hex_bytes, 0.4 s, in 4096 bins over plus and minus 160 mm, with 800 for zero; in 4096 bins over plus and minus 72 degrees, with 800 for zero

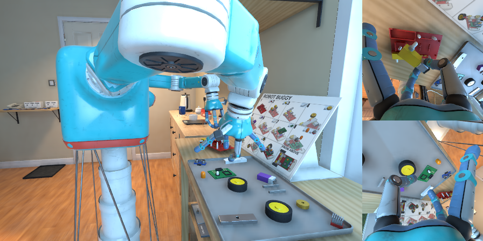R 133 180 509, -6 91 40, -7 -40 91, 35, tips 0 -24 123, 92 0 112, 0 24 123, -96 0 109. L 165 183 892, 12 99 -10, 98 -13 -14, 11, tips 0 12 123, 95 0 109, 0 -12 123, -96 0 108. Base. Camera 1111, 0 17 98, 100 1 0

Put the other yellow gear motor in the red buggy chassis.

85857A7EF8F57EF810B8A80080080080080080080080080080080080091685588984686464FFFF800800800800800800800800800800800800800800800
